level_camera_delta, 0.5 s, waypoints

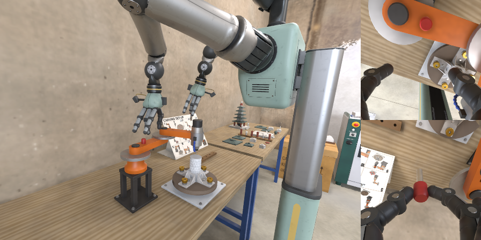R 69 127 937, -23 97 8, -29 0 -96, 16, tips 0 -18 144, 23 80 144, 0 15 146, -23 78 145. L -103 175 697, 0 100 0, 36 0 93, 72, tips 0 46 145, 23 -103 129, 0 -44 147, -23 -103 129. Base. Camera 496, 1 19 98, 100 -4 0

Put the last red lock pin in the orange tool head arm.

R406498394500469502485t500506498i500500500m500491497r500500500 L500500500500500500501t500500500i500500500m500500500r500499500 B500500500
